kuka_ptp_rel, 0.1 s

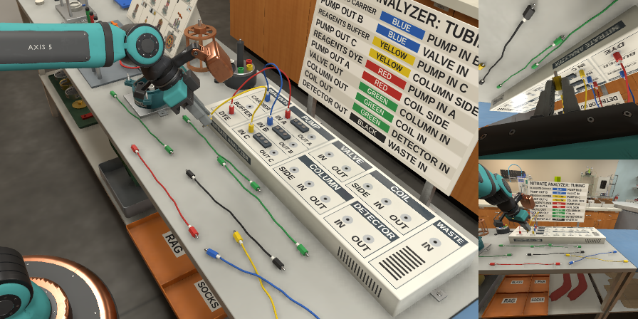R joints 7 -15 119 -21 47 38, 592 -125 153, 46 -32 -82, 57 82 -1, 14. Camera 105 -848 769, 48 59 -65, 78 -63 0

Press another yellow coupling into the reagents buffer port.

PTP_REL {A1 -3.09, A2 0.64, A3 -0.34, A4 -5.84, A5 1.56, A6 8.32}
GRIP(0.0)
